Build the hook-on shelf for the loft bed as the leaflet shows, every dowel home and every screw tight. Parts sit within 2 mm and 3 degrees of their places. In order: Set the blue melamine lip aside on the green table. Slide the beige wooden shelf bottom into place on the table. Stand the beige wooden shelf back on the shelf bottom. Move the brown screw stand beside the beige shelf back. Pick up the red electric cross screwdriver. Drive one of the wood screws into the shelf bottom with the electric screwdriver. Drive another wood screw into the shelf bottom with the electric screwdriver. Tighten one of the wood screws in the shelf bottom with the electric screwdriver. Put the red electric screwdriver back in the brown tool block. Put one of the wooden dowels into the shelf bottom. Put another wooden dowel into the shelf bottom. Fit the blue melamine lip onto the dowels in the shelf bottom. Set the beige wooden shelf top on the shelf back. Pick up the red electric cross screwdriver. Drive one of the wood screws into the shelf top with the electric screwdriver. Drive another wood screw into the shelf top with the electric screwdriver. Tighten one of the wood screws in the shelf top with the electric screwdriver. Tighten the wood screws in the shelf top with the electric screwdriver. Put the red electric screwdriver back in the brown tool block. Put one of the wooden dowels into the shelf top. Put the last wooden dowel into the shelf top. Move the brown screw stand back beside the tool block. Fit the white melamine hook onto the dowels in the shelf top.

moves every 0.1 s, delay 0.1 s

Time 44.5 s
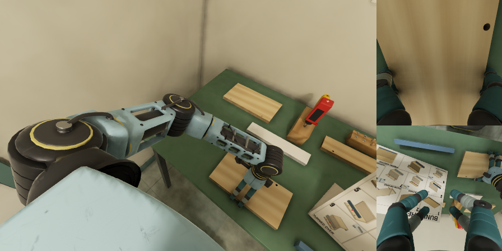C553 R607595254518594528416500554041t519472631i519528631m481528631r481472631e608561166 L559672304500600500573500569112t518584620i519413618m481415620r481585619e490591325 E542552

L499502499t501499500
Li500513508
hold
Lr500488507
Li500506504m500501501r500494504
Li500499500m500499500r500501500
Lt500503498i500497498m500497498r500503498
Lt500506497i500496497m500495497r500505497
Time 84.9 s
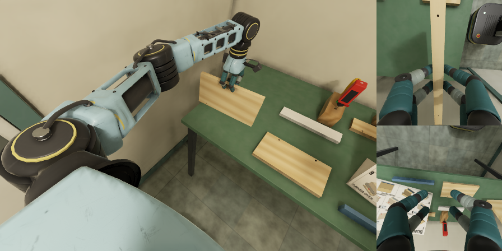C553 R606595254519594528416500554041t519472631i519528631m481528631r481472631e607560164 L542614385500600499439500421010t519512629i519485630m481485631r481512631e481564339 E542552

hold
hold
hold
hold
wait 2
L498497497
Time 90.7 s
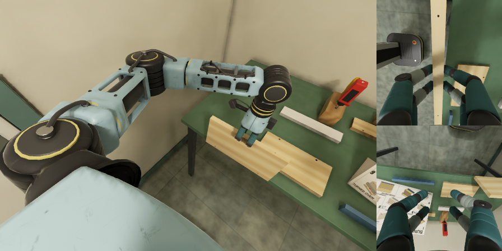C553 R607594254518594528416500554041t519472631i519528631m481528631r481472631e607560165 L549624325498600500567501574010t518512629i519485630m481485631r481512631e474569340 E542552

L502504470499525500500
L502504469499525499500
L502503468499525499500
L502504467499525499500
L502504467499525500500t501471482m500548454
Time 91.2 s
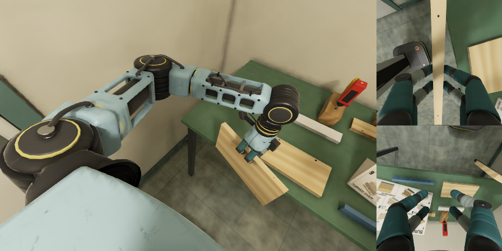C553 R607595254518594528416500554041t519472631i519528631m481528631r481472631e607561165 L550627313499600499588502548010t518512629i519485630m481485631r481512631e478571339 E542552

L502504467500525500500
L502504468500524500500
L502504472499521500500
L501503478499517500500
L500501486
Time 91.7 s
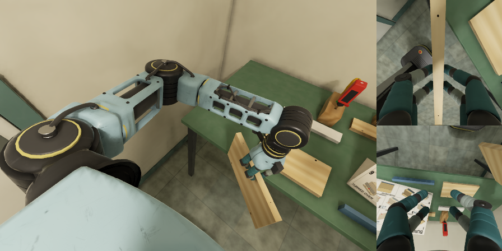C553 R607595254518594528416500554041t519472631i519528631m481528631r481472631e607561165 L551629300498600499599502515010t519512629i519485630m481486631r481512631e484572336 E542552

L499499493500505499500
L499498498
hold
hold
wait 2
L499498501
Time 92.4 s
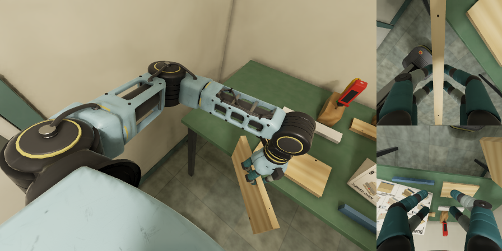C553 R607595254518594528416500554041t519472631i519528631m481528631r481472631e607561165 L552630298499600499600501509010t519512629i519485630m481486631r481512631e485573335 E542552

hold
hold
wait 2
B500498502
B502493507
B504485516
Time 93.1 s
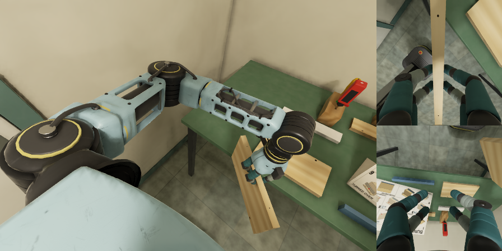C553 R607595254518594528416500554041t519472631i519528631m481528631r481472631e607561165 L552630298499600499600501509010t519512629i519485630m481486631r481512631e485573335 E542552

B507476524
B509468532
B512461540
B514455547
B516449553
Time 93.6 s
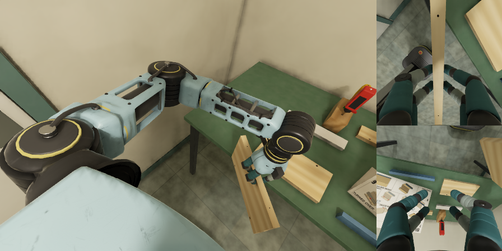C553 R607595254519594528416500554041t519472631i519528631m481528631r481472631e608561165 L552630298499600499600501509010t519512629i519485630m481486631r481512631e486573335 E542552

B517444558
B519440562
B520437565
B521435567
B521435569
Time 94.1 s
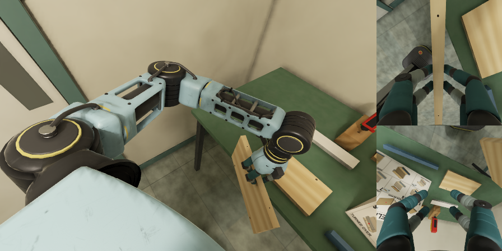C553 R607595254519594528416500554041t519472631i519528631m481528631r481472631e608561166 L552630298499600499600501509010t519512629i519485630m481486631r481512631e486573336 E542552

B522435569
B521436567
B520438564
B519441561
Lt499471483m500548453r500453454 B517445557
